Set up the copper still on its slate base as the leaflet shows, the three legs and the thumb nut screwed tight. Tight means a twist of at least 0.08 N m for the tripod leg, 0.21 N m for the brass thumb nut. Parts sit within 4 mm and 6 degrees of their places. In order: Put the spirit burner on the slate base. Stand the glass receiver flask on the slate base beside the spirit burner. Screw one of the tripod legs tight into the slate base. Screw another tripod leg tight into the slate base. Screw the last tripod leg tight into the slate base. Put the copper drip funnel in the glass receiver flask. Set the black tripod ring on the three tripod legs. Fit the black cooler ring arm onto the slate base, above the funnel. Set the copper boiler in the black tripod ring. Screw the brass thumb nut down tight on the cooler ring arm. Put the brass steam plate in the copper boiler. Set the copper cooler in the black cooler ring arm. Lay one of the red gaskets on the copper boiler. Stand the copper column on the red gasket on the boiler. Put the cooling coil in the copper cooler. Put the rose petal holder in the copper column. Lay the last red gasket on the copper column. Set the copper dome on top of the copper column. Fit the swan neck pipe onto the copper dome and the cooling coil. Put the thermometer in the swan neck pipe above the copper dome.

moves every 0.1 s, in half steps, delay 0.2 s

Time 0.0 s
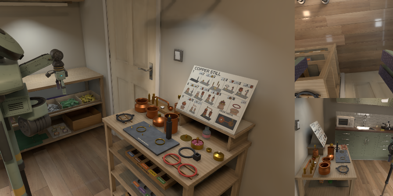C523 R360629583500600500447500585120e298600527

hold
R500494500
R500480500e500482500
R500466500e500464500
R500458500e498456501
R500468500e498464501
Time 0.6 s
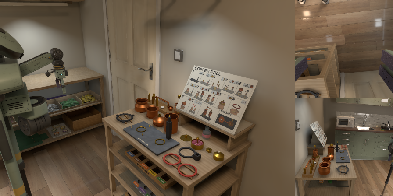C523 R360625583500600500447500585120e298596527

R500482500
hold
hold
hold
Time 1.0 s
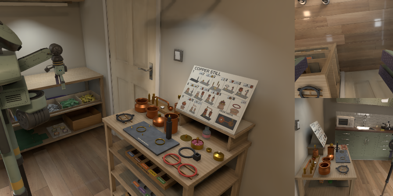C523 R360621583500600500447500585120e297592527

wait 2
B500499500
B501497500
B502494501
B502490501
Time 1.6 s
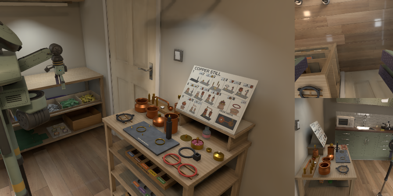C523 R361620583500600500447500585120e298592526

B503487501
B503484501
B504481502
B505478503
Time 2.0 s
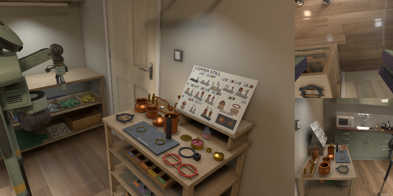C523 R363620580500600500447500585120e301592522

B506476503
B506473503
B507470503
B508468503
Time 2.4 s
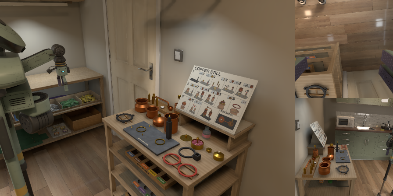C523 R370621572500600500446500584120e308592515

B508467503
B508465503
B509462504
B509459504
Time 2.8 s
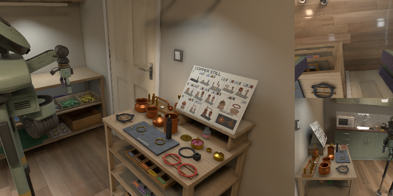C523 R378621564500600500445500584120e318592505

B509458504
B510458504
B511456505
B511455505
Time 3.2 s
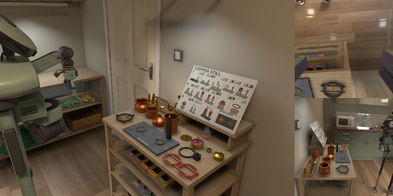C523 R390620550500600500444500583120e330592492

B510454505
B510454504
B511453504
B511453505
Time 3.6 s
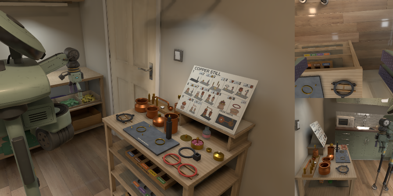C523 R401620539500600500443500582120e343592478

B511454505
B511453505
B511453504
B511454504
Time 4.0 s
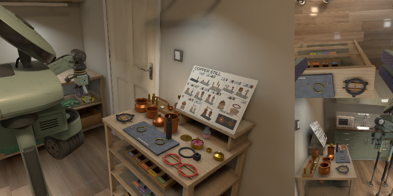C523 R416620524500600500442500581120e357592464

B511455505
B510457505
B509459504
B509460504
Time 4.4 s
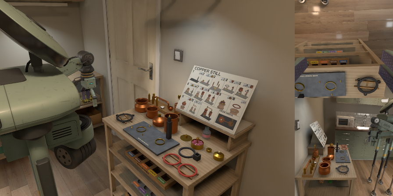C523 R428620513500600500441500581120e371592451

B509461504
B509464504
B508465503
B508467503
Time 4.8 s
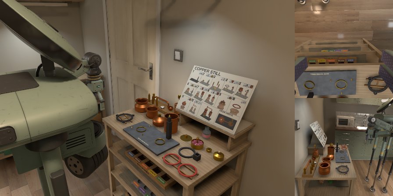C523 R439620502500600500440500580120e382592440

B507470503
B507471503
B506474503
B505477502
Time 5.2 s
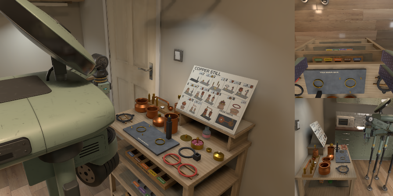C523 R448620494500600500439500579120e392592431

B504481502
B504484502
B503486502
B502489501
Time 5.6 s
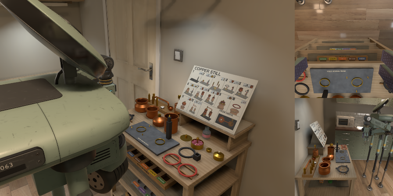C523 R455620487500600500439500579120e398592425

B502492500
hold
hold
hold
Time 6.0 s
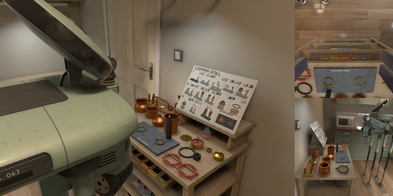C523 R458620485500600500439500579120e401592423

hold
hold
R504488500e505476492
R510476498500500500460e512460491
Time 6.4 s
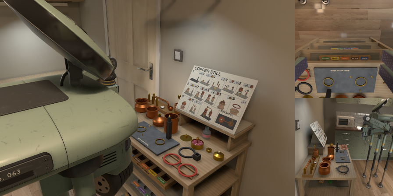C523 R458620485500600500439500579120e401592423

R531472497500500500460e518470508
R554480497500498500460e525482527
R575498496500488500461e528496541
R587514493500480500500
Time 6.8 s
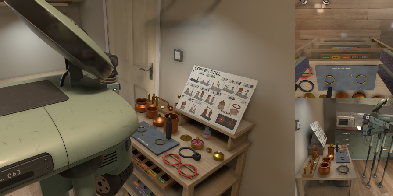C523 R462616485500600500438500579109e405585424

R598526494500478500500
R606534493500480500500
R608536492500482500500
R608536492501482497500e554514561
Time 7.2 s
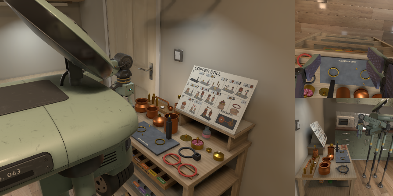C523 R481619484499600500428500570074e413584434

R608534492501482497500e559518561
R611536493499482498500e568506558
R609534494500482500500e574494549
R608534492502482499500e576494544
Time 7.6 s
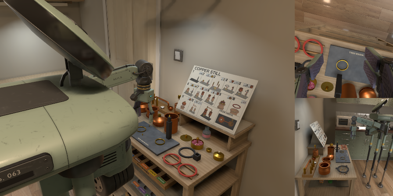C523 R504627482499600500420500560074e426585447

R608536492501484497500e579496541
R609536494501484497500e583516546
R607534495501482497500e590532548
R610536491501482497500
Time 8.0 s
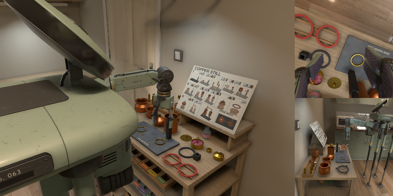C523 R527635480499600500413500549074e444585457

R608536492502482499500
R606534493502482499500
R609536494499482498500
R609536494501482497500e602514509
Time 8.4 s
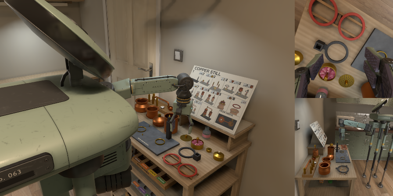C523 R553643478499600500406499535074e465590464

R609536494501482497500e603512502
R607534495502482499500e601516497
R602538494501480497500e600522493
R590540495501478497500e586524490
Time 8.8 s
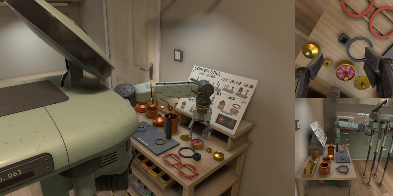C523 R573650477499600499403500524074e488593465

R576548498501484497500e573530490
R561554499e559532491
R539552501
R515536501
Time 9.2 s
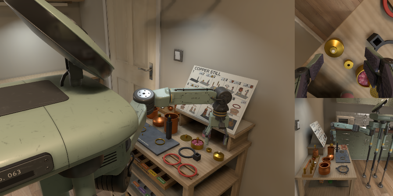C523 R593661475499600499401500511074e504600462

R503518503
hold
hold
R498500501
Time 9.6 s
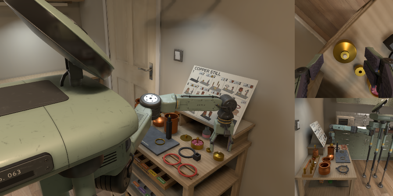C523 R595665475500600500401500511074e506602462

hold
R499508503
R499520503
R497536503
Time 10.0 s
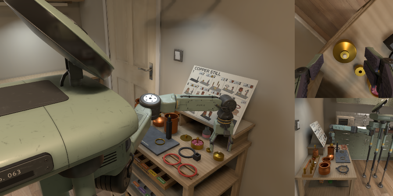C523 R595667476500600500401500512074e506603462

R499546503
R500540500
R500530500e503508501
R500516500
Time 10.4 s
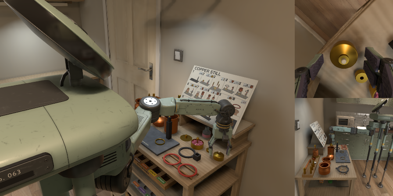C523 R595675476500600500401500512074e505607463

R500508500
hold
hold
R500498500500500500470
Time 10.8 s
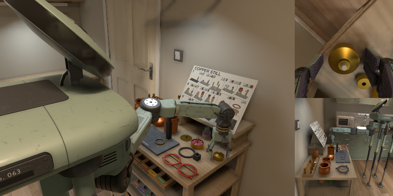C523 R595677476500600500401500512074e506608463

hold
hold
hold
hold
